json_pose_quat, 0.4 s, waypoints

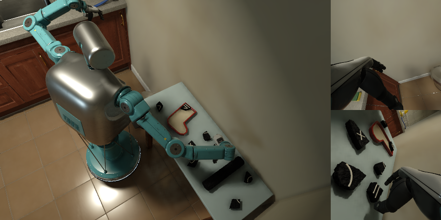R 320 -699 847, 33 -23 -91, 56 83 0, 37, tips 15 11 124, 16 82 126, 6 44 74. L 431 368 1130, 0 0 -100, -100 0 0, 96, tips 15 12 123, 21 -106 124, 4 -106 125. Base. Camera -322 -654 2055, 45 26 -86, 58 -81 6
{"right": {"position": [0.320, -0.699, 0.847], "rotation": [0.198, 0.287, 0.935, -0.062], "gripper": 0.037, "thumb": [0.015, 0.011, 0.124], "index": [0.016, 0.082, 0.126], "middle": [0.006, 0.044, 0.074]}, "left": {"position": [0.431, 0.368, 1.130], "rotation": [0.000, 0.707, -0.707, 0.000], "gripper": 0.096, "thumb": [0.015, 0.012, 0.123], "index": [0.021, -0.106, 0.124], "middle": [0.004, -0.106, 0.125]}, "base": [0.000, 0.000, 0.000]}

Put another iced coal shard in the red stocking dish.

{"right": {"position": [0.321, -0.696, 0.826], "rotation": [0.199, 0.284, 0.936, -0.061], "gripper": 0.029, "thumb": [0.015, 0.018, 0.124], "index": [0.015, 0.075, 0.126], "middle": [0.006, 0.044, 0.072]}}
